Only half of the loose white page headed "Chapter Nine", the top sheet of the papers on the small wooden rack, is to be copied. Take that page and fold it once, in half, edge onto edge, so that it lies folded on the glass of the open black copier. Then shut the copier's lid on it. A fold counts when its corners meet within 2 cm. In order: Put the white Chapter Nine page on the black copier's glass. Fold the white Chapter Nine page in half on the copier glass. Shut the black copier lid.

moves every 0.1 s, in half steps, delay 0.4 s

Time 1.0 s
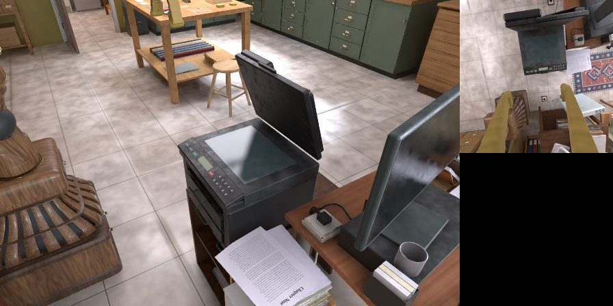C536 R450560497500600500550500413140

hold
R505510493
R515526482
R524546469
R532564456500498500500
R539576447
R541576447
R541574447
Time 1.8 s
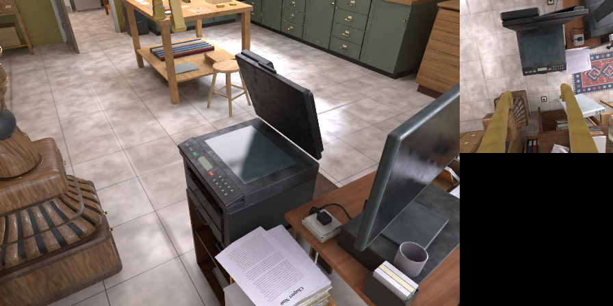C536 R452564494500600500550500414140

R540576445498498498500
R539576447
R539576447498498500500
R539576447
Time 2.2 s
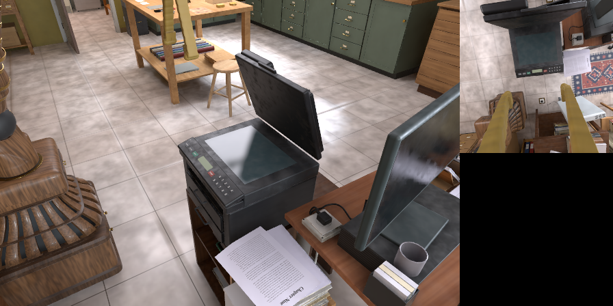C536 R461581483499600501551501414140

R539576449498498498500
R541576447
R539576447
R539576447498498498500
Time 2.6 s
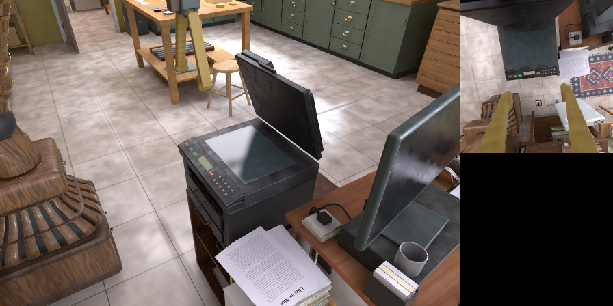C536 R470598470499600500552501415140

R541576447
R541576447500498500500
R539576447
R539576447498498498500
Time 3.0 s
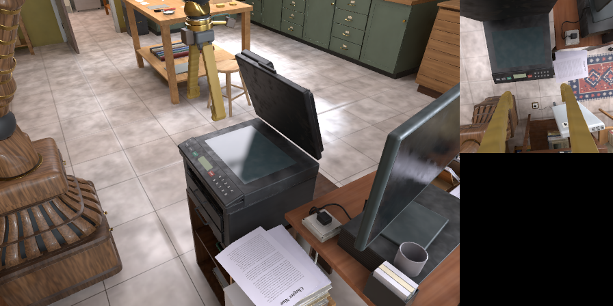C536 R479615459499600500553501415140

R539574447
R539576447
R541576447498498498500
R541576447
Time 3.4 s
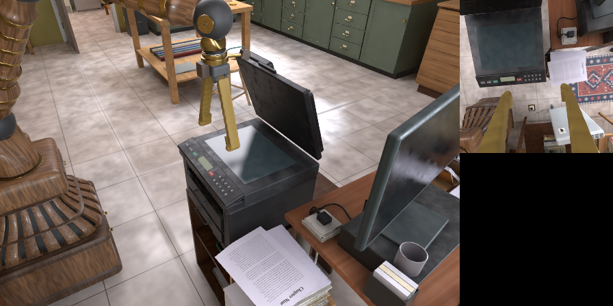C536 R488632446499600501554501416140

R539576447
R539576447
R541576447498498498500
R541578447
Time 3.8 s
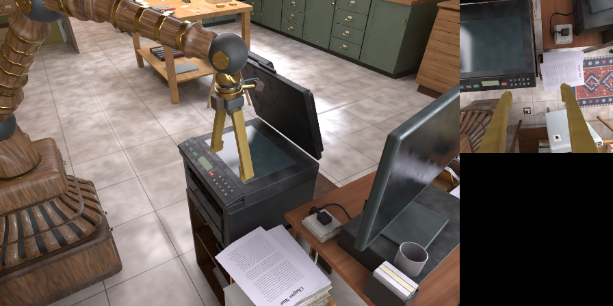C536 R497650435499600501556501417140

R539578447
R539576447498498498500
R539576447
R541576449
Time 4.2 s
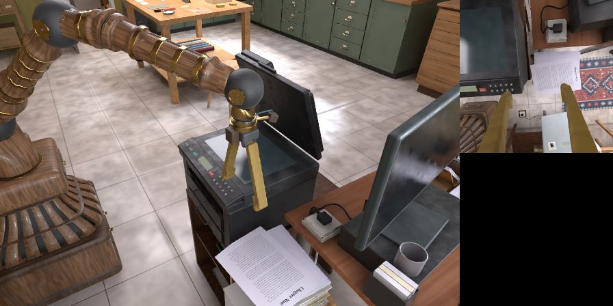C536 R506667423499600500556501417140

R541576447500498500500
R532564454
R522546469
R514522484
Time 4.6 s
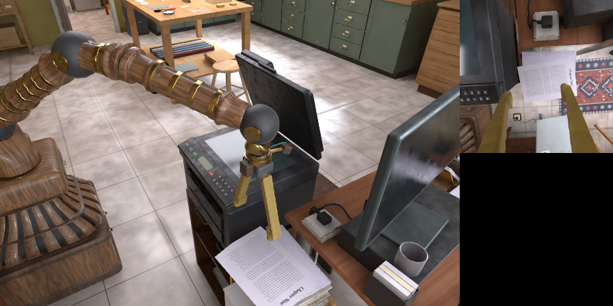C536 R515684411500600500557500418140

R505510495498500498500
hold
R500498500
hold
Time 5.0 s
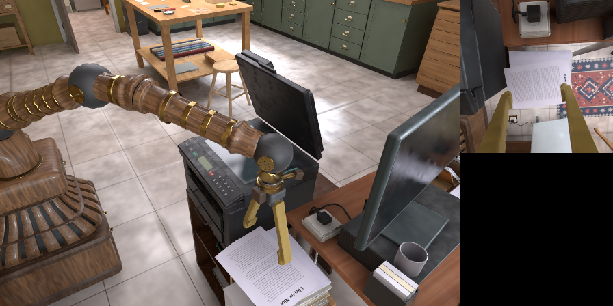C536 R521696402499600501558501418140

R500508498
R499522496500498500500
R499540494
R499554492500498500500
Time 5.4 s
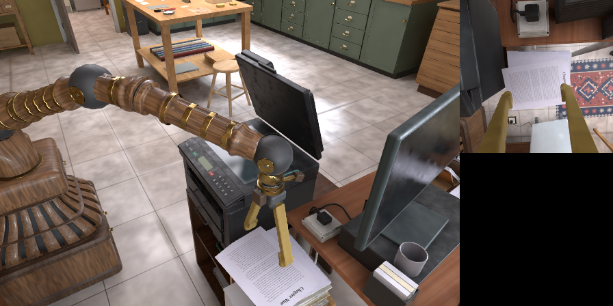C536 R521697402500600500558500418140

R499564490500496500500
R499564490
R499558492
R498548498
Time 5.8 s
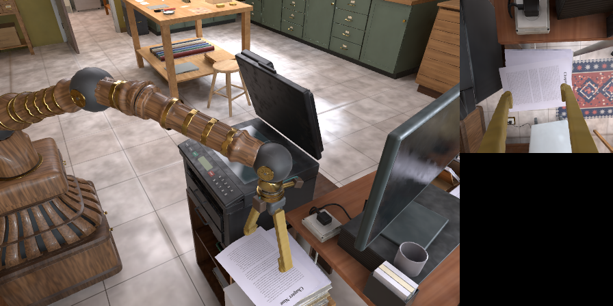C536 R521704400500600500559500419140

R500534500
R500522500
R500516500
R500510500
